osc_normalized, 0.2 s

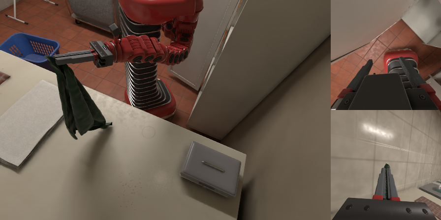R -538 -601 1388, -94 -25 24, -26 97 -1, 2. L 406 169 697, 0 0 -100, 0 -100 0, 80. Camera -451 -1032 1750, 29 45 -84, 92 -38 12

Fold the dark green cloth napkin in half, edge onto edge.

[-0.026, 0.006, 0.210, -0.024, 0.093, -0.011, 0.92, 0.000, 0.001, 0.000, 0.000, 0.000, 0.001, -1.00]
